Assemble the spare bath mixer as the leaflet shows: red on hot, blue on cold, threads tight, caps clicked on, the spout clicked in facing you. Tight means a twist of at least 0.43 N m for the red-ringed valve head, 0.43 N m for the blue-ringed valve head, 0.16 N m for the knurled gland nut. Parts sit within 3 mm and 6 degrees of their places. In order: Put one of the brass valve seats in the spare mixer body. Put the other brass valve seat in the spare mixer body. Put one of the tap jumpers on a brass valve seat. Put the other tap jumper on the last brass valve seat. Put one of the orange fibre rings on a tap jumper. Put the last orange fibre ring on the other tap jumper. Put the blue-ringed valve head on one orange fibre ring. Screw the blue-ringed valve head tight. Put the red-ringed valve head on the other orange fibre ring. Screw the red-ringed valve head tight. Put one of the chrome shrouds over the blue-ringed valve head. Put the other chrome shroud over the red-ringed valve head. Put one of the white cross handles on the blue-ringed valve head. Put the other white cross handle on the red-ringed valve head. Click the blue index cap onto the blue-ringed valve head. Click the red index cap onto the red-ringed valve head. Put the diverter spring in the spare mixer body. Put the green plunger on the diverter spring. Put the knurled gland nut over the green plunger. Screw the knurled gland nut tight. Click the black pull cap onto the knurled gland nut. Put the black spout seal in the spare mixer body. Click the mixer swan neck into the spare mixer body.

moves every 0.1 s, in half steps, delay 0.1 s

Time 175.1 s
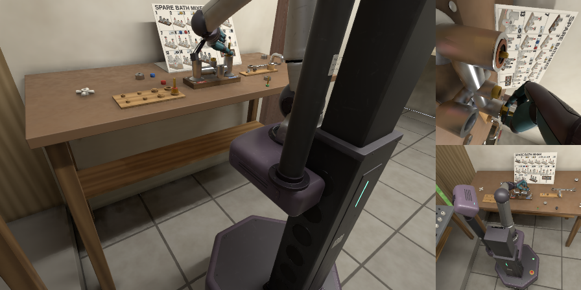C532 R513548508576550541452500588006t513531624i516558624m506545563r490543556l478542551e545470414

R502496500500518500500t511552466i510456468
hold
hold
Ri510455469
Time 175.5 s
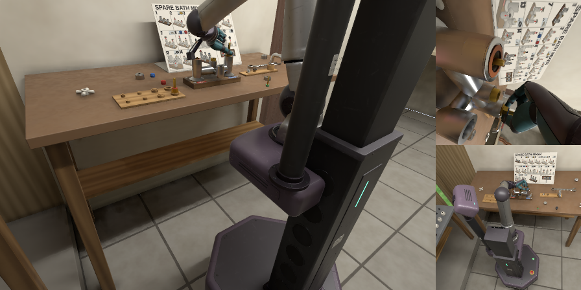C532 R513548508579550535459500591005t513532624i516559624m506545563r490543556l478542551e542471417

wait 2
Rt507532486i505472487
Rt500503499i500497499
Rt500498500i500502500
Rt500497499i500505500
Rt501489499i500510501m500500502r500499502l500499501
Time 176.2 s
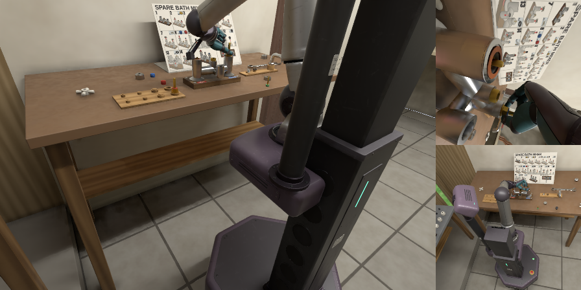C532 R513548508579550535460500592009t512529624i516561624m506545563r490543556l478542551e542472417

Rt502489499i499513501m500498504r500498503l501498503
Rt502494500i499509501m500500506r500498507l501498506
Rt501500501i499501501m500500506r500500504l500500504
Rt501502501m500500506r500499503l500500502
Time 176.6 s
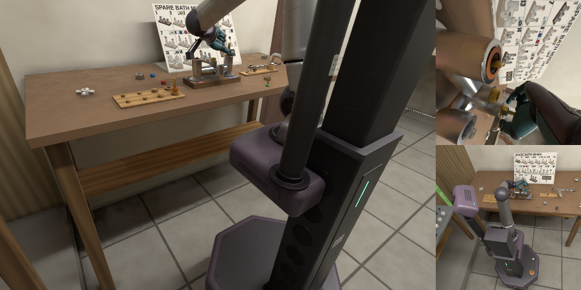C532 R513548508580550534461500592024t514520623i516573625m506544567r490541560l478540554e542472417

Ri500498500m500499505r500500502l500500502
hold
Rt500501500r500500502
Rm500500501r500500502l501500502
